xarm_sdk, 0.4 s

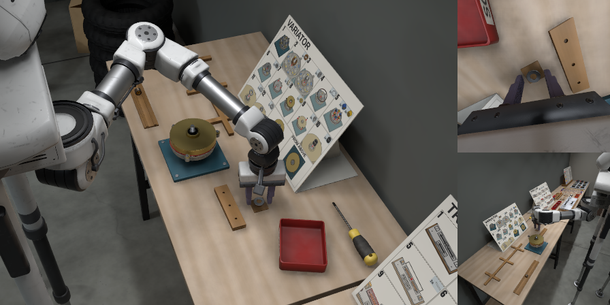R 675 -10 865, 0 0 -100, -96 27 0, 42. Base. Camera 248 -831 1982, 26 64 -72, 93 -36 3
arm.set_servo_cartesian([674.7, -9.9, 864.8, 179.9, 0.0, -105.8])
arm.set_gripper_position(328)
base.move(0.0, 0.0, 0.0)

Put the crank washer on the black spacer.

arm.set_servo_cartesian([674.6, -9.9, 864.8, 180.0, 0.0, -105.8])
arm.set_gripper_position(19)
